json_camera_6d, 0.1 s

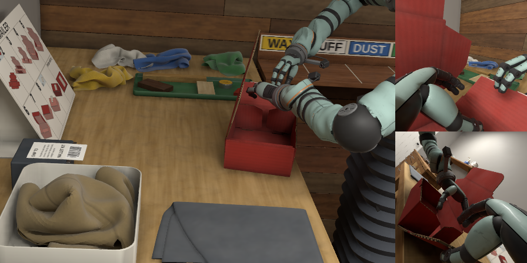R 229 -123 1679, -37 92 -12, -40 -27 -88, 52, tips 12 7 104, 18 72 105, 4 71 105. L 186 -89 1600, 14 22 97, 89 40 -22, 58, tips 13 -4 105, 18 -74 106, 3 -74 105. Base. Camera 645, 7 -91 -40
{"right": {"position": [0.229, -0.123, 1.679], "rotation": [0.841, 0.274, -0.467, -0.400, -0.268, -0.877], "gripper": 0.052, "thumb": [0.012, 0.007, 0.104], "index": [0.018, 0.072, 0.105], "middle": [0.004, 0.071, 0.105]}, "left": {"position": [0.186, -0.089, 1.600], "rotation": [0.439, -0.887, 0.142, 0.888, 0.404, -0.220], "gripper": 0.058, "thumb": [0.013, -0.004, 0.105], "index": [0.018, -0.074, 0.106], "middle": [0.003, -0.074, 0.105]}, "base": [0.000, 0.000, 0.000]}

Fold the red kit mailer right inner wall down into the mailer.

{"right": {"position": [0.229, -0.122, 1.679], "rotation": [0.841, 0.273, -0.467, -0.400, -0.267, -0.877], "gripper": 0.052, "thumb": [0.013, 0.007, 0.104], "index": [0.018, 0.072, 0.105], "middle": [0.003, 0.071, 0.106]}, "left": {"position": [0.184, -0.087, 1.583], "rotation": [0.518, -0.830, 0.207, 0.841, 0.450, -0.299], "gripper": 0.058, "thumb": [0.013, -0.004, 0.105], "index": [0.018, -0.074, 0.105], "middle": [0.003, -0.074, 0.105]}, "base": [0.000, 0.000, 0.000]}
